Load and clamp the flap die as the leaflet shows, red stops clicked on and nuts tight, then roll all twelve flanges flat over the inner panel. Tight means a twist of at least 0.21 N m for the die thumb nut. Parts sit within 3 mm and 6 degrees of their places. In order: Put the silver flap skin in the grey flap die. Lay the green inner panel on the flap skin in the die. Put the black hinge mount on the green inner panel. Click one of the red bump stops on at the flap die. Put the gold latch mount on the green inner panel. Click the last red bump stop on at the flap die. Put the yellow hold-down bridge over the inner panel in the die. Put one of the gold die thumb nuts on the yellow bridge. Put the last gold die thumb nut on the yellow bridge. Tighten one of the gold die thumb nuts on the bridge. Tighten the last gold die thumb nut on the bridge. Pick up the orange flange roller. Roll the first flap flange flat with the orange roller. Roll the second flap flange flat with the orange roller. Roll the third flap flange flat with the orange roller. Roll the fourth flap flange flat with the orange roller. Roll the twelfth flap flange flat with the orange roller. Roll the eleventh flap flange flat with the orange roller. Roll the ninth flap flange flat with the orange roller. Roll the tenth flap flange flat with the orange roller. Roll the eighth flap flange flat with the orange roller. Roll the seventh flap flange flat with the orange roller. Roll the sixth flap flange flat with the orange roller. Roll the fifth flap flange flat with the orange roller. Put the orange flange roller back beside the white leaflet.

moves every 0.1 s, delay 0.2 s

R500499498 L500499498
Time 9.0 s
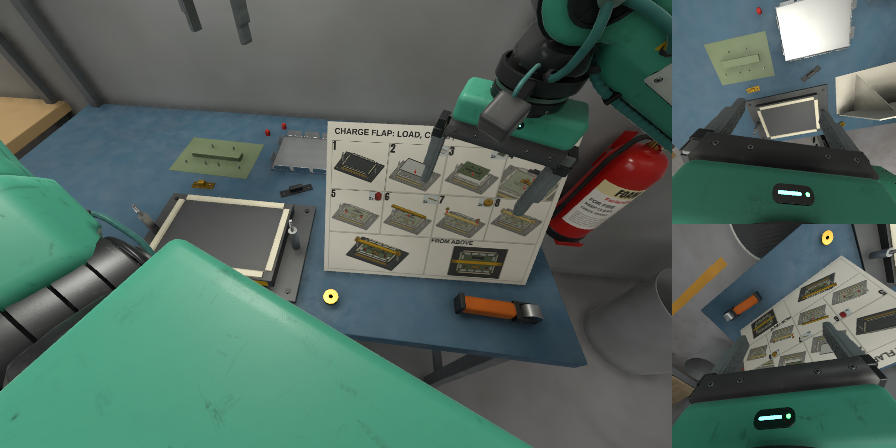C553 R546568315499600500413500549110e623553283 L448548391500600500587500451110e385505324 E530553

hold
L499499498
R501499499 L497498498
L494498498
L491499498501501500500e497500496
L489499498e495500494
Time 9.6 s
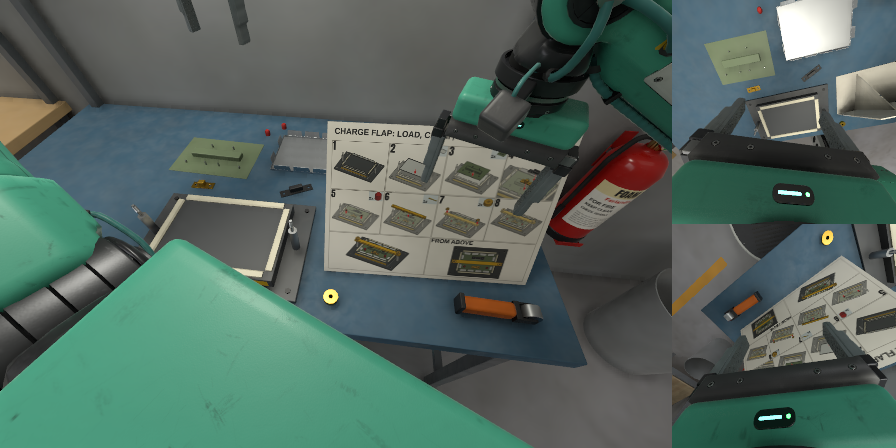C553 R546568315499600499413500549110e623552283 L447548391500600500587500451110e384505323 E530553

L487499497501501499500e494501494
L485500497500502499500e492503493
L483501496500502499500e491504493
L481501496501502499500e490505492
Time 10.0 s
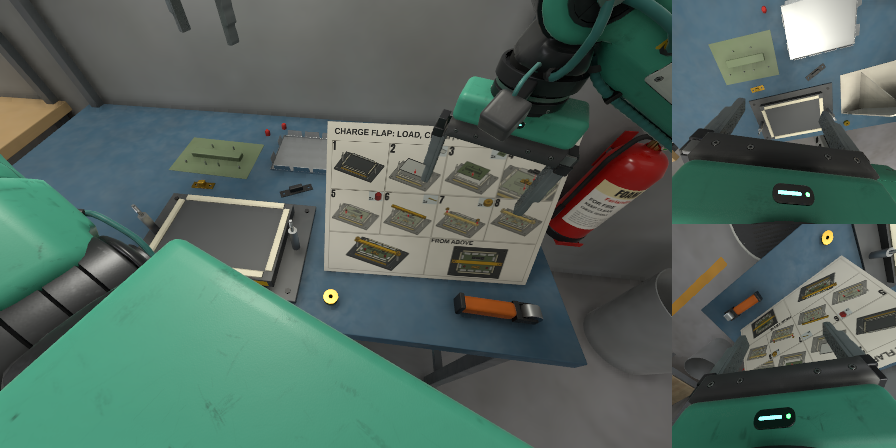C553 R546568315499600500413500549110e623553283 L441548391502600501586499449110e381506320 E530553

L479502495501502499500e489506491
L478504495500503499500e489508490
L478505495500503499500e489509491
L478506494500504499500e488510490
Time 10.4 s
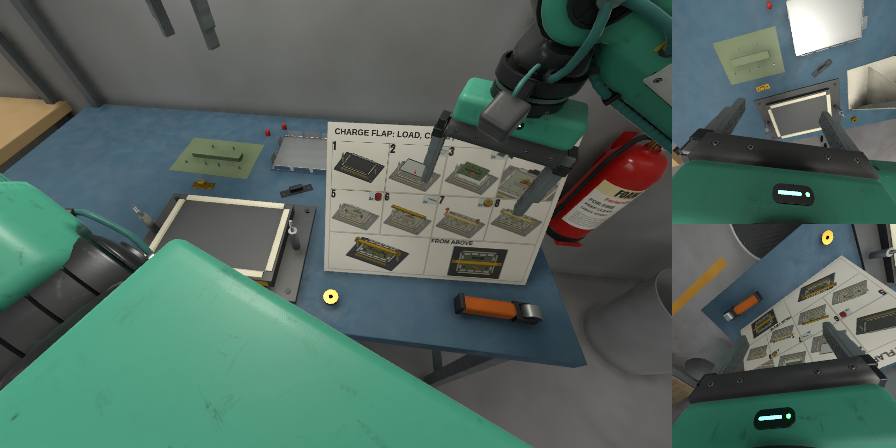C553 R546568315499600500413500549110e623553283 L433550389504600501584498446110e375510316 E530553

L478508493500505498500e487511490
L479510493500505497500e487514490
L480512493500505497500e487516491
L482514493499507497500e488517492
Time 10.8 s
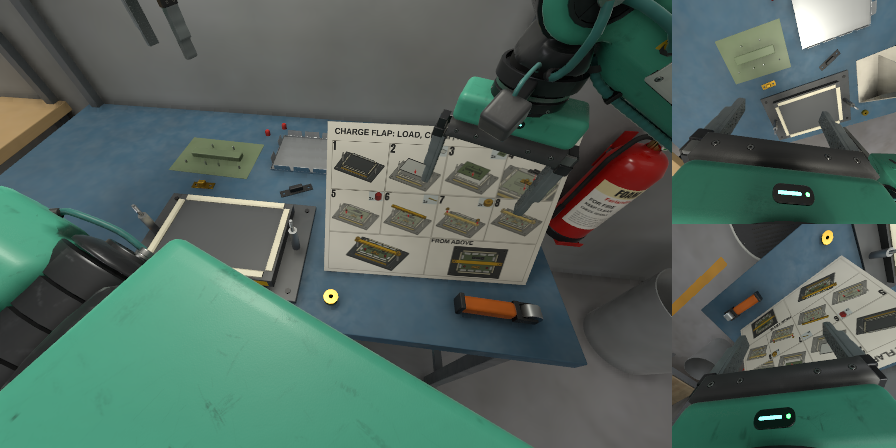C553 R546568315499600500413500549110e623553283 L423554387507600501580495441110e369515310 E530553

L484516493499508497500e488518493
L486519493500508497500e488522494
L489520493500509496500
L493521494499511495500e491524498
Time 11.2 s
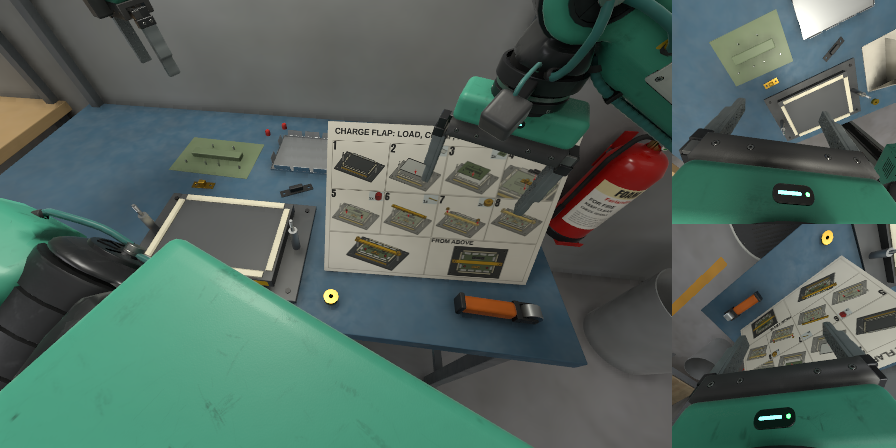C553 R546568316499600500413500549110e624553283 L416561385513599499573490433110e363524306 E530553

L497522494499512495500e492527501
L501523495500513496500e494527504
L505523496500514496500e496527506
L509523496500514495500e498526508
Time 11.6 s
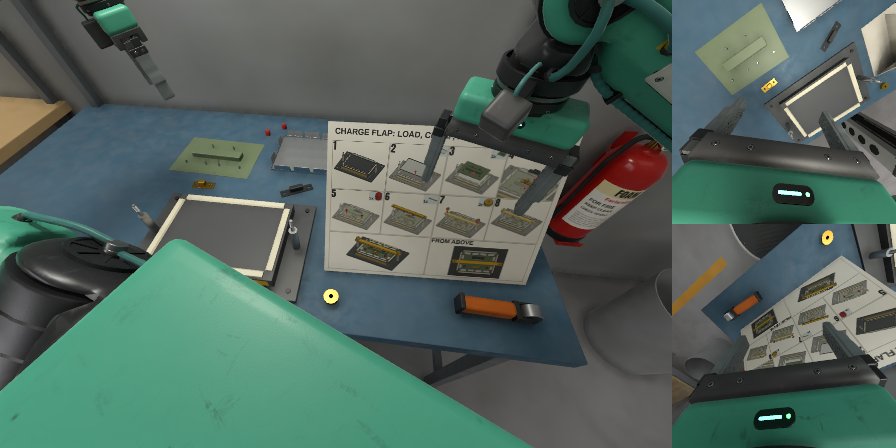C553 R546568316499600499413500549110e624553283 L414571383520598496559485421110e360534305 E530553

L512522497501515495500e499527509
L515520498502517496500e501527512
L519519498502518496500e503527515
L522517498502518496500e505522516
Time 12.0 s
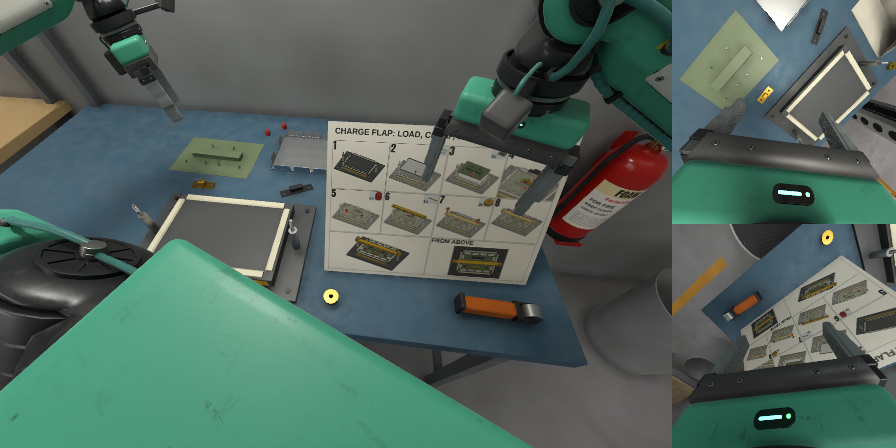C553 R546568316499600500413500549110e624553283 L419581383525596492539483409110e359545308 E530553

L524515498502518497500e506519517
L525512499503519497500e507516519
L526510499503519497500e510513519
L527508499504519498500
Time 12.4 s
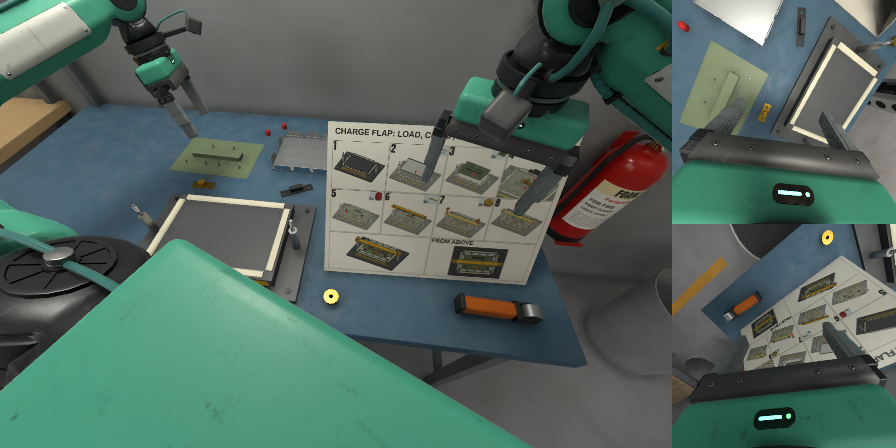C553 R546568315499600499413500549110e624553283 L429588383527595488512484402110e361553315 E530553

L527506499504519499500
L527504499505520499500e512506520
L526502499505520499500
L525500498505519500500
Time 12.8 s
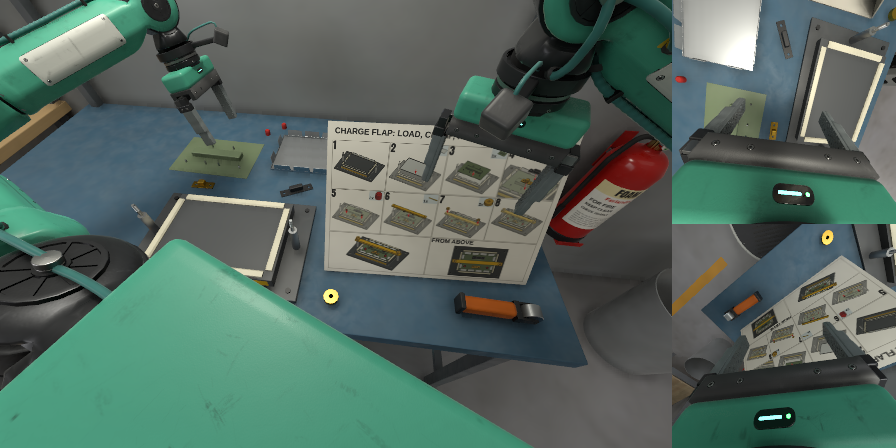C553 R546568315499600499413500549110e624553283 L440591383526596486482490402110e366556323 E530553

L523499498505518501500
L522497499505517501500
L520496499505517501500
L518495498505516502500
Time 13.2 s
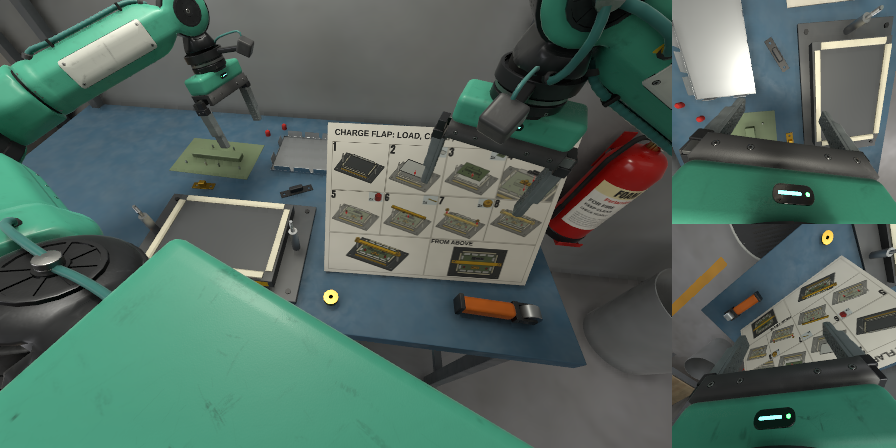C553 R546568315499600499413500549110e624553283 L450592384521597486457496410110e371560330 E530553

L515494498505515503500
L513493499505514503500
L511493499505514503500
L510493499505513503500
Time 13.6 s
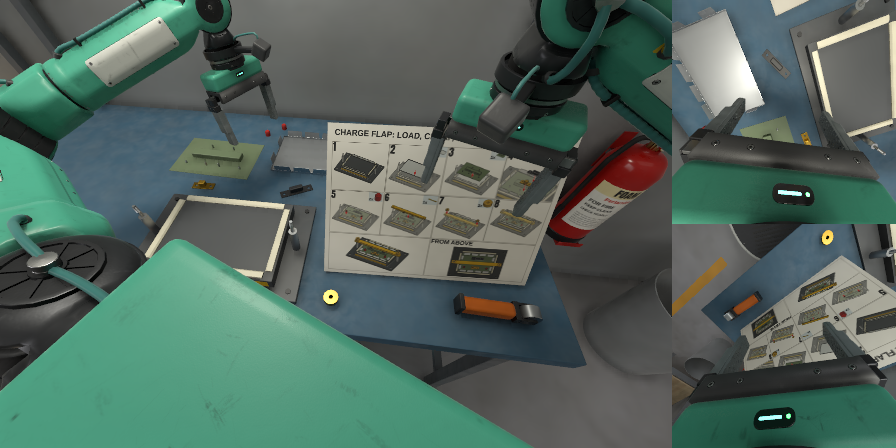C553 R546568315499600499413500549110e623553283 L456590384514598489437501422110e377562337 E530553

L508493499504511503500
L506493499504510504500
L505494499504509504500e504482506
L504494499503508503500
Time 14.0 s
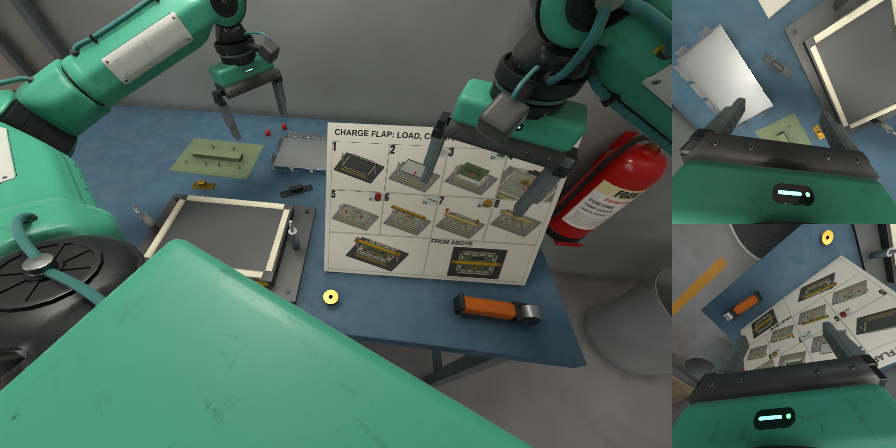C553 R546568315500600499413500549110e623553283 L460587384508599493425502434110e381563341 E530553

L503492499503507503500
L502494499503507503500
L502495500503506502500
L501495499502504502500
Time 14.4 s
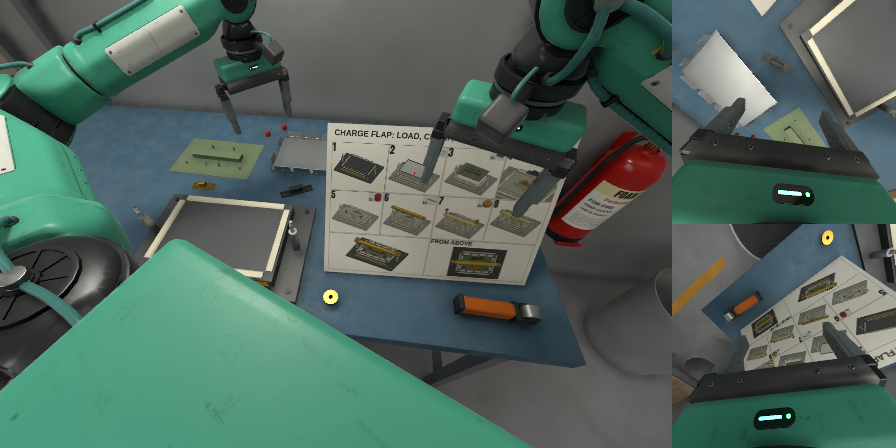C553 R546568315499600500413500549110e623553283 L461585385503600497418501443110e382558342 E530553

L501496498501503502500
L501496499501503501500
hold
Re500501501 Le492444488
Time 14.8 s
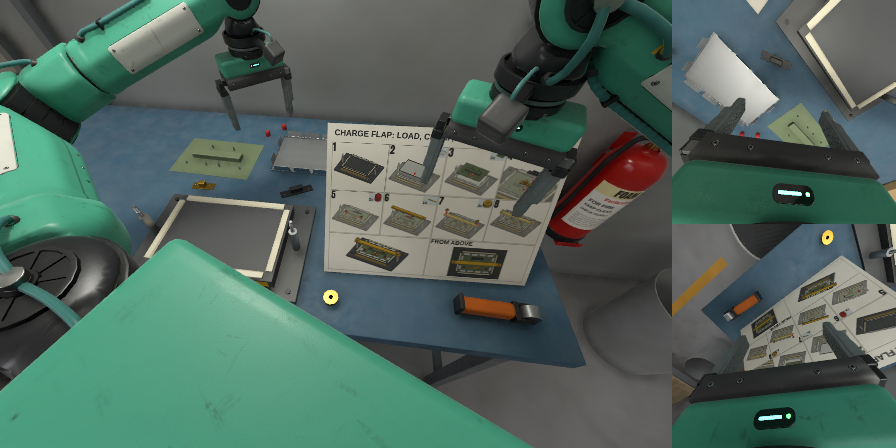C553 R546568315499600499413500549110e623553283 L461584385500600499414500448110e384558343 E530553

Le492419482
hold
L493498499500498500500
hold
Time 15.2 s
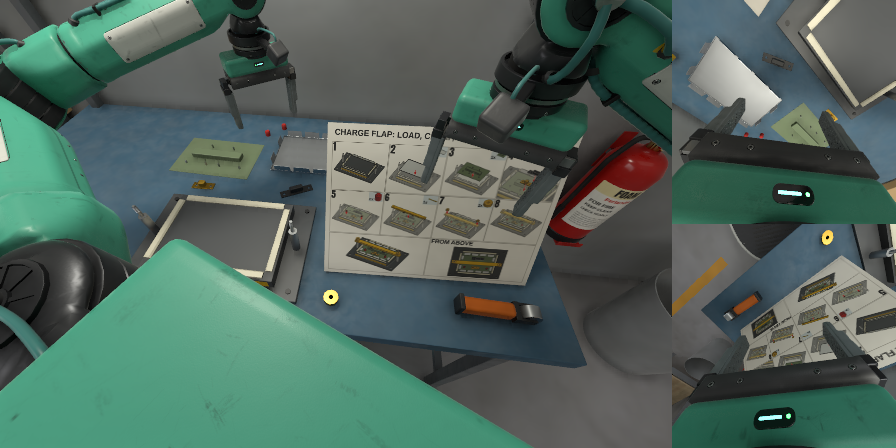C553 R546568315500600499413500549110e623553283 L464584385499600499413499451110e383547342 E530553

L494502504500496500460
L504509514500493501460
L513519527499488502460
L517526540498481503460
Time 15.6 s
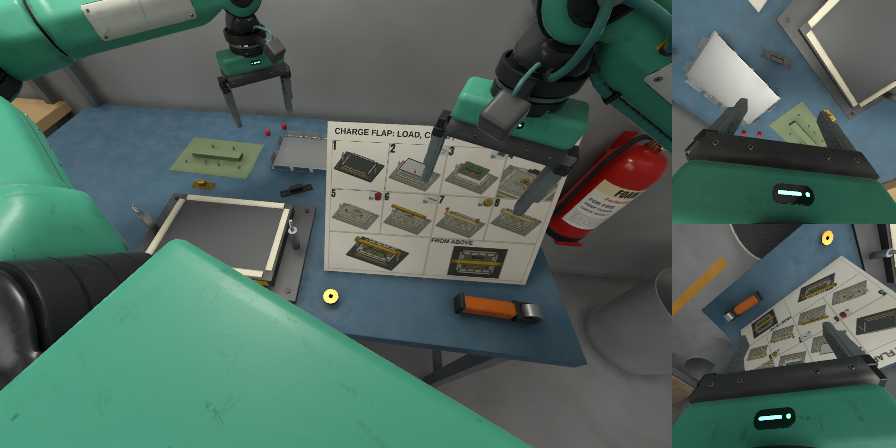C553 R546568315500600500413500549110e624553284 L463585388499600499416499445082e384536341 E530553

L520531546497474503462e543492529
L521533547497470504500e550494531
L521533548497469504500e554501531
L521533550496469503500e558509530
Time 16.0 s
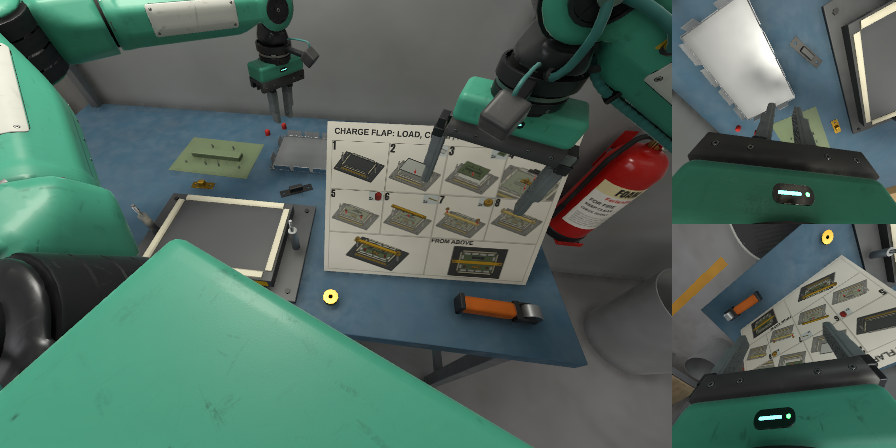C553 R546568315500600499413500549110e623553283 L470598406496600493440492420026e400533351 E530553

R500500498 L520535549496470502500e560516527
L518537547497473501500
L515535540498479501500
L510528528499487500500
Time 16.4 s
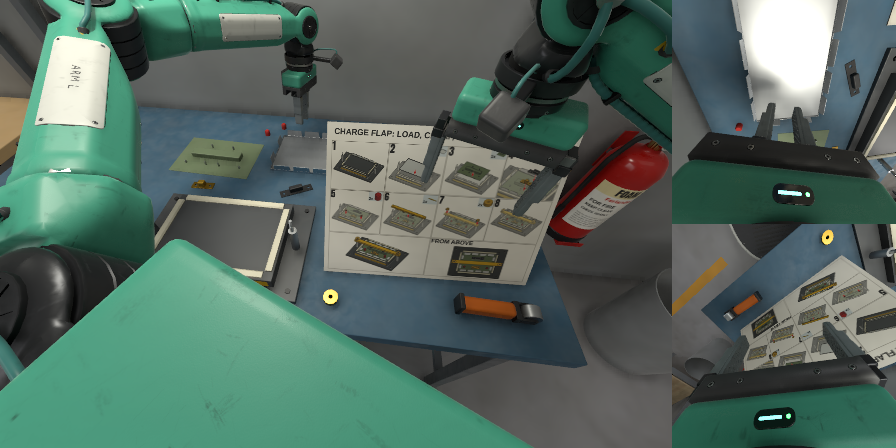C553 R546568315500600500413500549110e623552283 L477613427497599485479484403026e423539363 E530553

L505518515500494500500
L501508505
hold
hold
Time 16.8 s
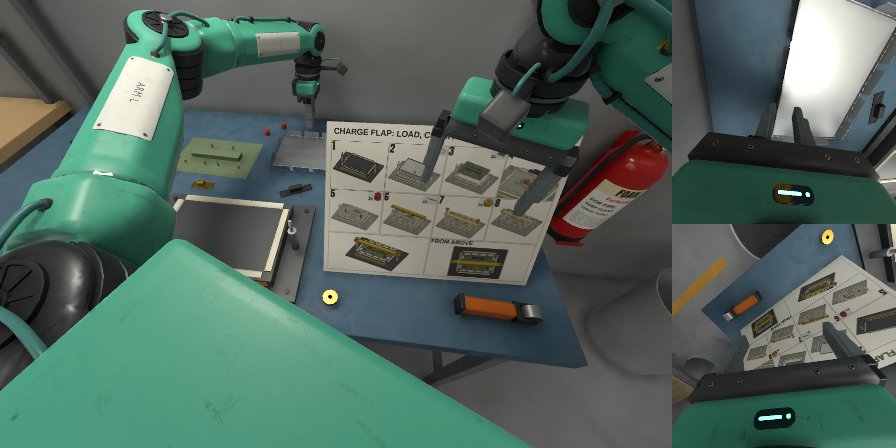C553 R545568315500600500413500549110e623552283 L480622436498598483491482402026e435547366 E530553

hold
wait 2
L501497498
hold
hold
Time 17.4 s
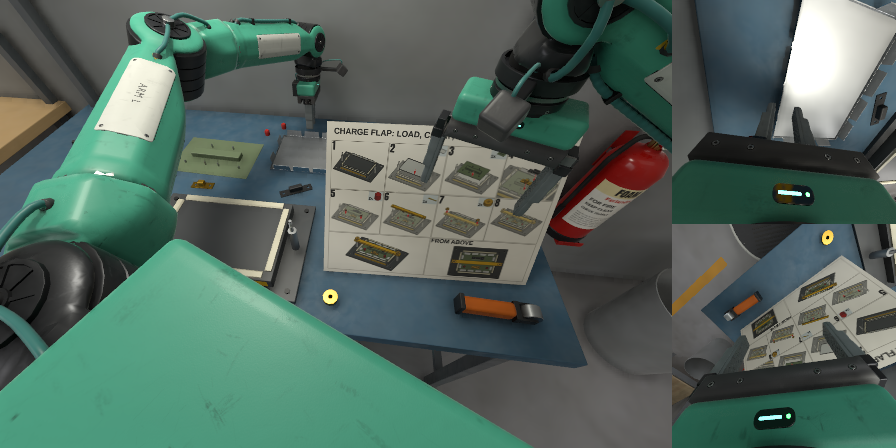C553 R546568315499600499413500549110e623552283 L480622436498599483491483402026e434547366 E530553

hold
L504508497500501500500
L507517496500503500500
L506521497e513512503
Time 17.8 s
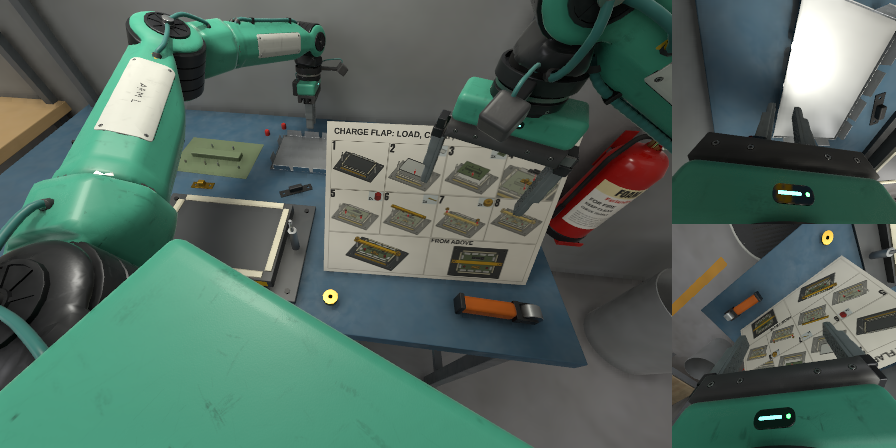C553 R546568315499600500413500549110e623552283 L480622436498599483491483402026e435547366 E530553

L503519498e511510502
L500511498
hold
hold
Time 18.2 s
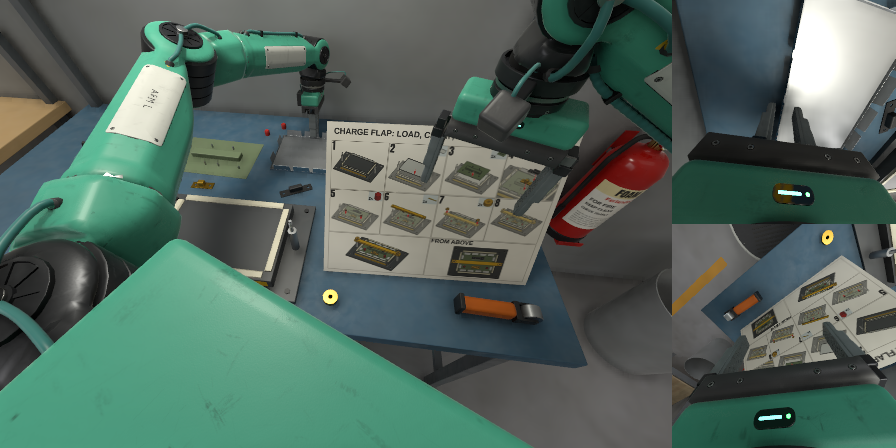C553 R546568315499600499413500549110e623552283 L482631435498598483488483402026e437551367 E530553

L500498498500500500474
hold
hold
hold
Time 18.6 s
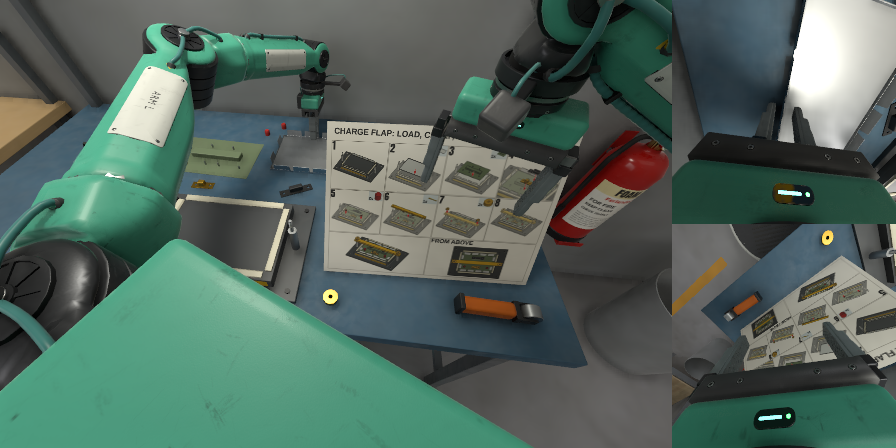C553 R546568315500600500413500549110e623552283 L482631435498598483488483402013e437551367 E530553

hold
hold
L500487496
L500475491
L498465479
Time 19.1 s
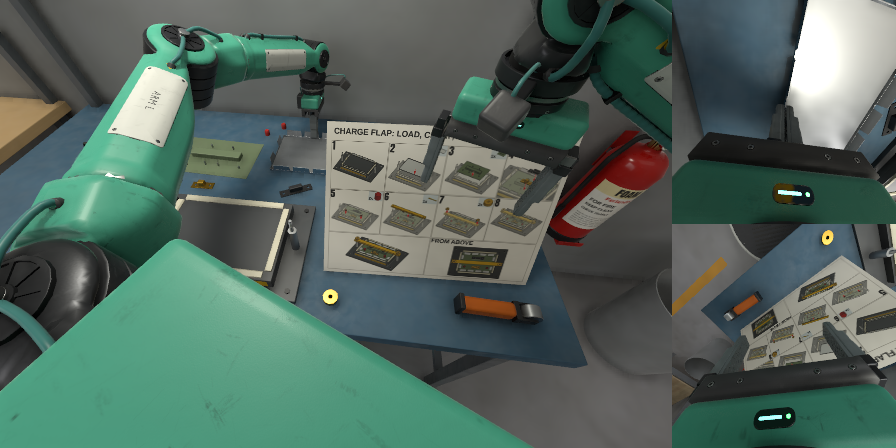C553 R546568315499600499413500549110e623552283 L482631435498598483488482402001e436550367 E530553

L495464465e467475491
L494472451e459477487
L494484443e460484486
L494494440e462490485
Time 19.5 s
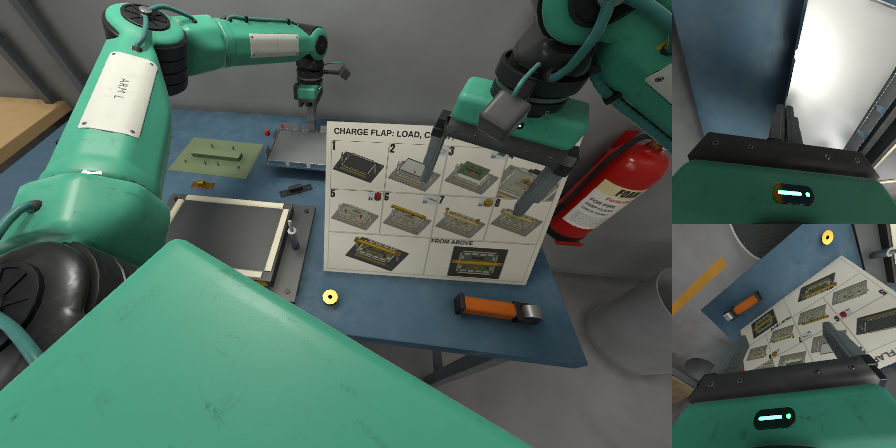C553 R545568315499600499413500549110e623553283 L481618425498599484488484402001e422540362 E530553

L494497440
L494497442
L494495447e470509487
L495494459
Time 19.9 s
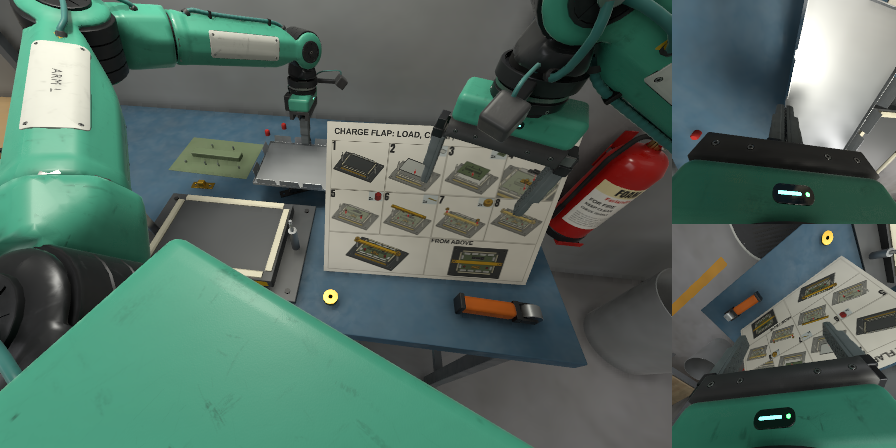C553 R546568315499600499413500549110e623553283 L479615400498599484488484402001e405537355 E530553

L497496471
L499497484
hold
hold
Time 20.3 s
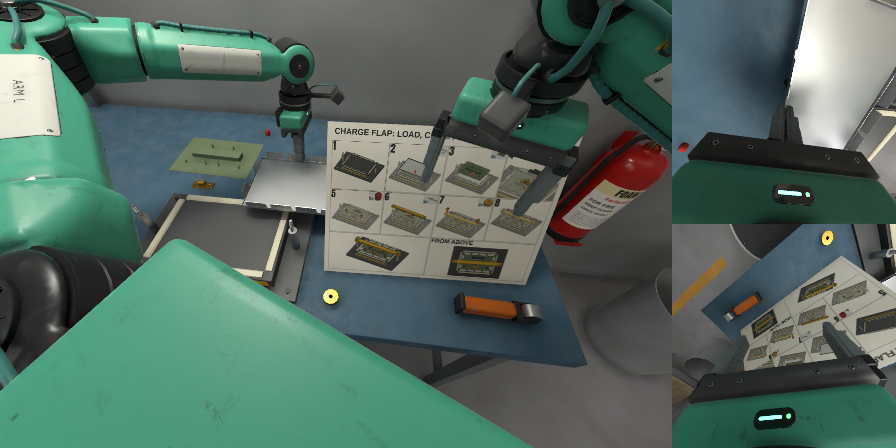C553 R546568315499600499413500549110e623553283 L477614385498599484488484402001e398540352 E530553

hold
L500499498
L500499498499500500500 B499504500
B498511500
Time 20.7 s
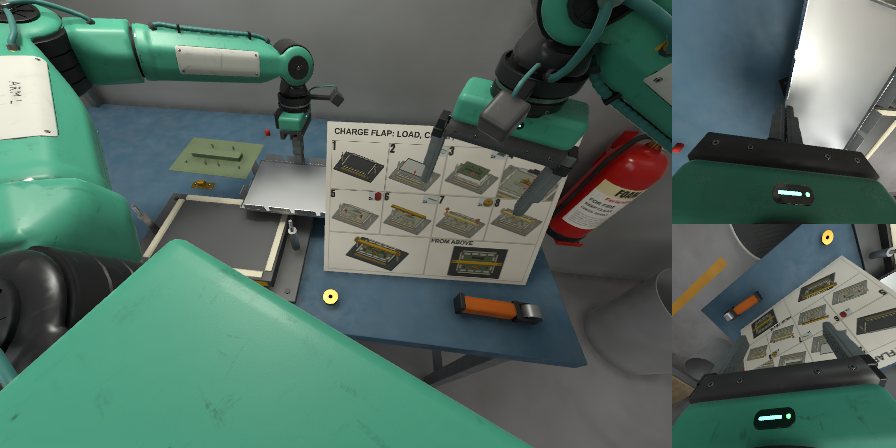C553 R546568315499600499413500549110e623553283 L477614385498599483488483402001e398540352 E530553

B496519500
B495527500
B493535499
B492541499
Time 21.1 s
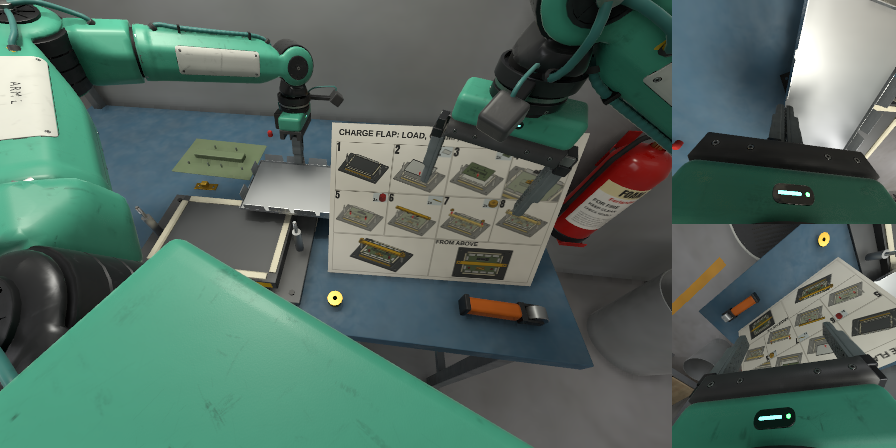C553 R545568315499600500413500549110e620553284 L476614385498598483488482402001e395540353 E530553

B491547499
B490553500
B489559499
B488563499
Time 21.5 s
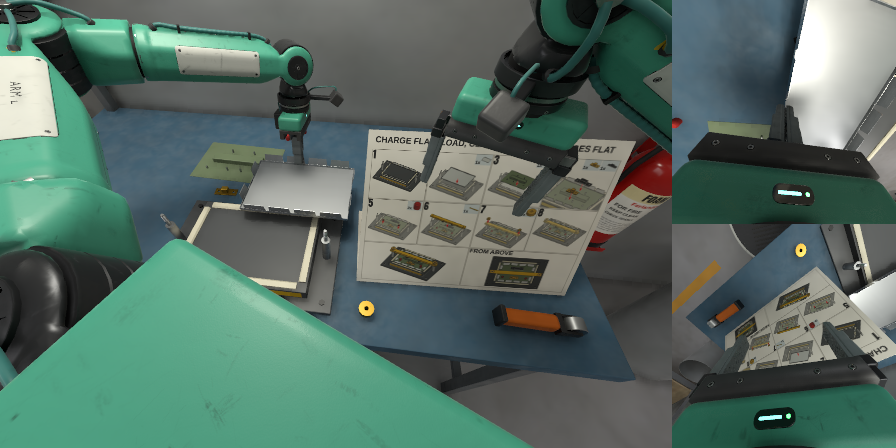C553 R545568315499600500413500549110e619553285 L476614385498598483488482402001e394540353 E530553

B487566499
B486569500
B486571499
B486572499
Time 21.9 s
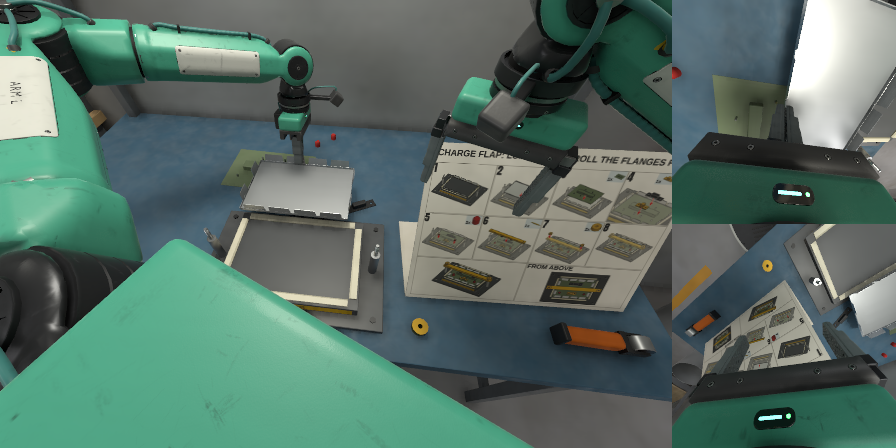C553 R546568315499600499413500549110e619553284 L476614385498598482488482402001e394540353 E530553

B486572499
B486570500
B487568499
B488565499
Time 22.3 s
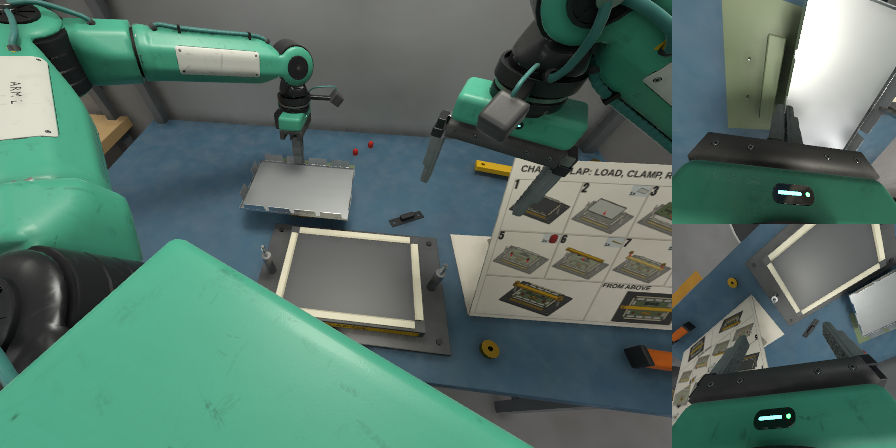C553 R546568315500600499413500549110e620553284 L477614385498598482488482402001e394540353 E530553

B488562499
B489557500
B490552500
B491546500
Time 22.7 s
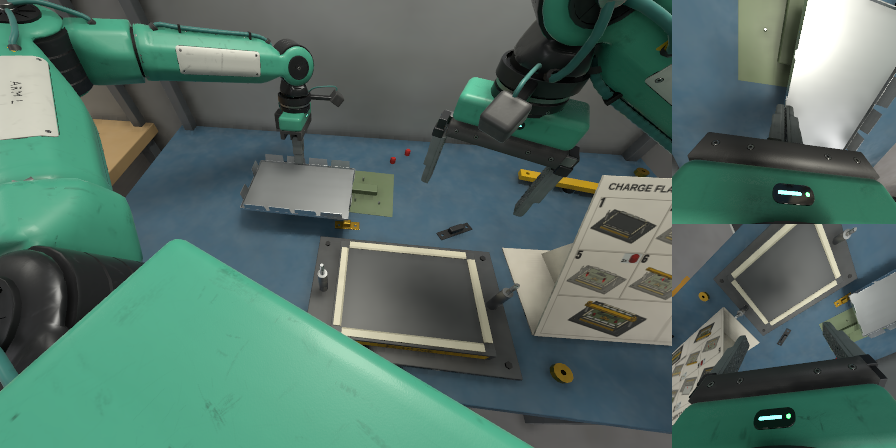C553 R546568315500600499413500549110e621553284 L477614385498598482488482402001e395540353 E530553

B492539499
B494532499
B495524500
B497516500
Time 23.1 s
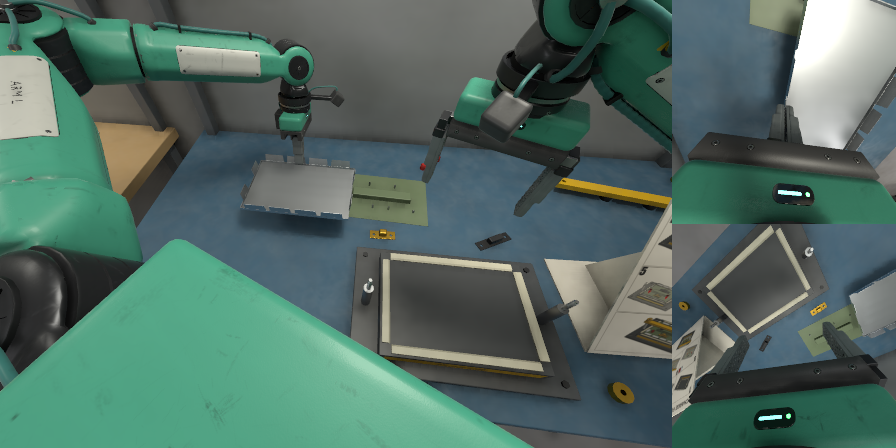C553 R546568315500600499413500549110e623553283 L477614385498598482488482402001e397540352 E530553

B498508500
hold
hold
hold
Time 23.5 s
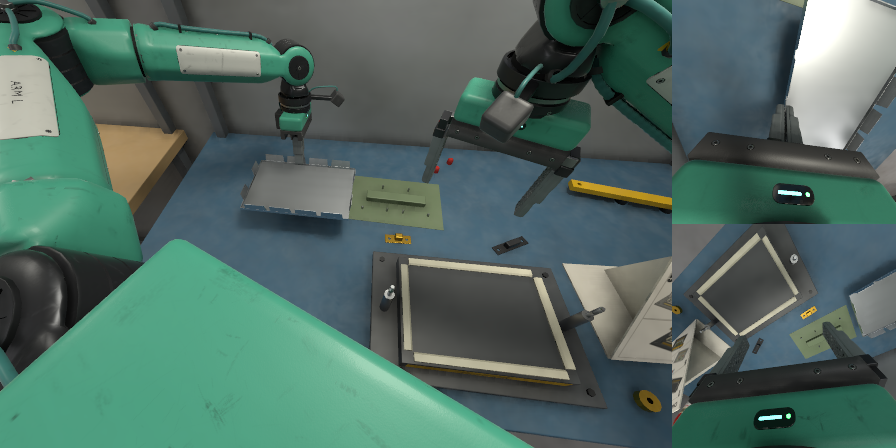C553 R546568315500600499413500549110e624553283 L477614385498598482488482402001e399540352 E530553

hold
R499499499 L499499499
E490498
E465493
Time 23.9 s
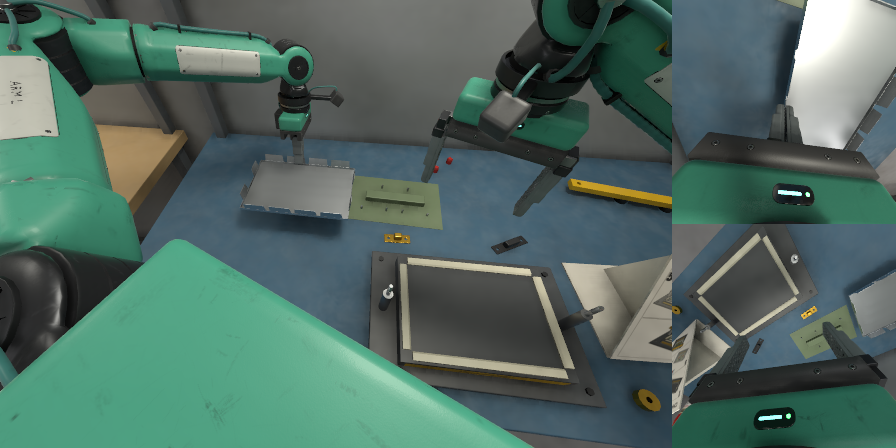C553 R546568315499600499413500549110e623553283 L477614385498598482488482402001e398540352 E530553

E431486
E400480
E383476
E385476
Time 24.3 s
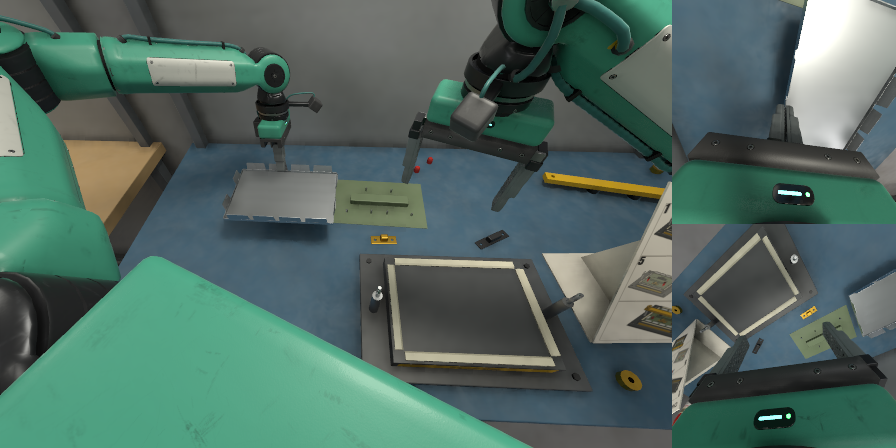C551 R532568321500600499406500534110e613553302 L452615378501598482505482402001e379540332 E520551

E406480
E440488
hold
hold
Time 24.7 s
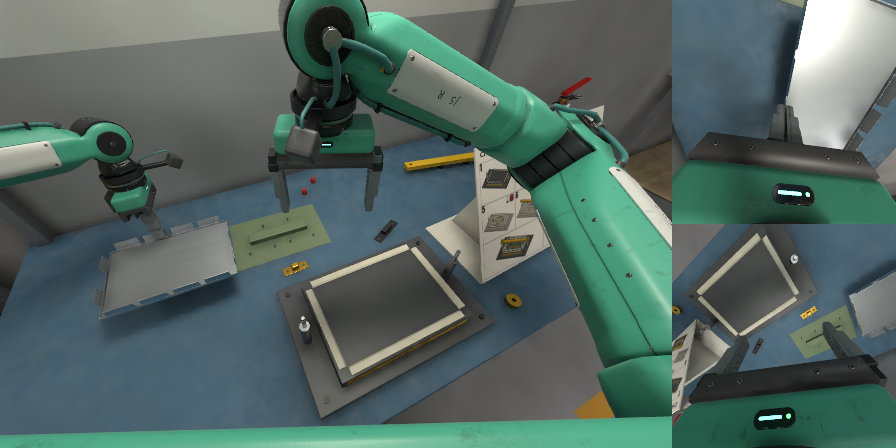C545 R490570324500600499401500488110e571555344 L393616340509598485548482414001e349542267 E494546

hold
hold
hold
hold
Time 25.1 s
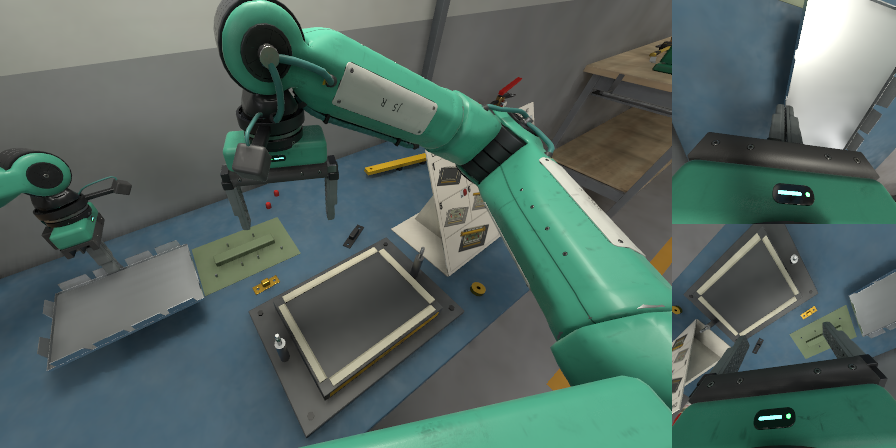C545 R484570323500600499402500482110e564555348 L386616332510598485554482418001e347542256 E490545

R512503503e518493499 L514495499
R525507507e538482496 L528490499
R541511513e558476491 L546485499
R550514517e567476485 L556482498
R554515519e569477479 L561482498
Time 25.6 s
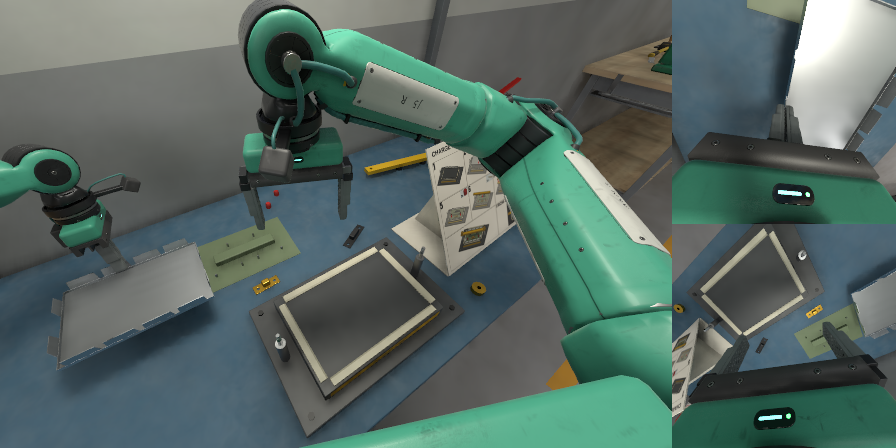C545 R493573326500600500402500482110e579548346 L397613332510598485554482418001e349539260 E490545

R554515518e564487476 L561482498
R553515518 L560482498
R552516518 L561481499e526483534
R553517519 L561480499e529481534
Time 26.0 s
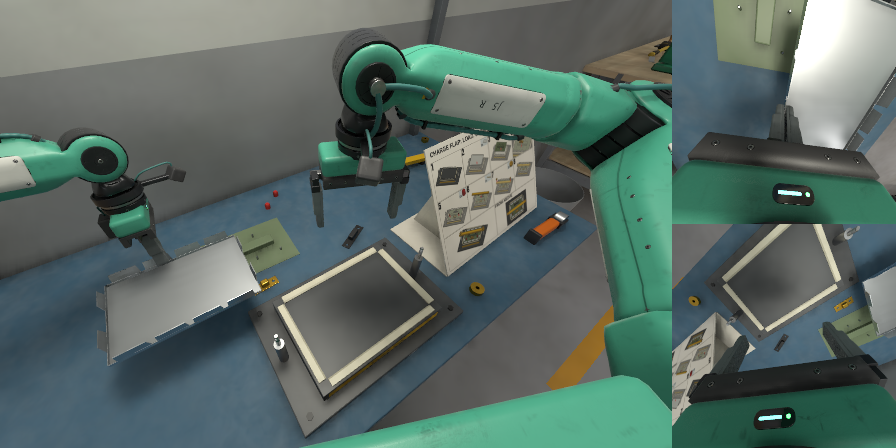C545 R515580335500600499402499482110e606544337 L422606332509598485554483418001e356533273 E490545

R554518518 L562480499500499499500e532483534
R555518518 L561482498e535485534
R554517519 L560483498e537485533
R552516519 L560485500e541487533
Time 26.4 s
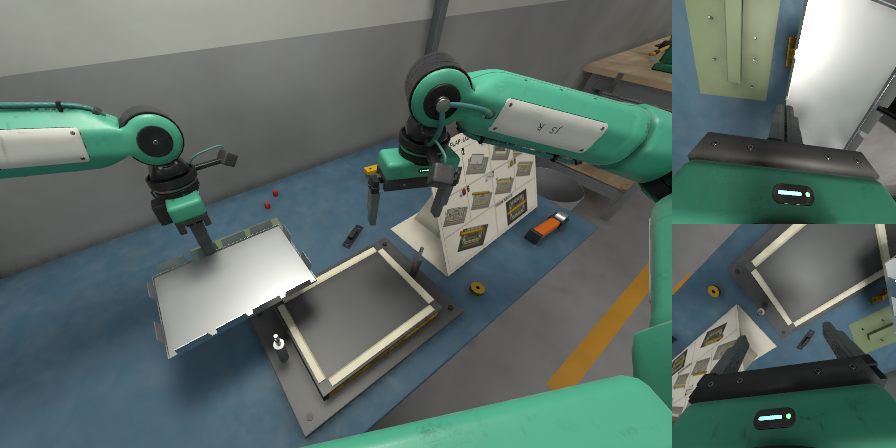C545 R537588343499600499402499482110e626552324 L447598332509598485555483418001e369525287 E490545

R548515517 L560489501e544489532
R537511514 L561496501e547494532
R525506509 L560503500e549498531
R512502504 L554518499
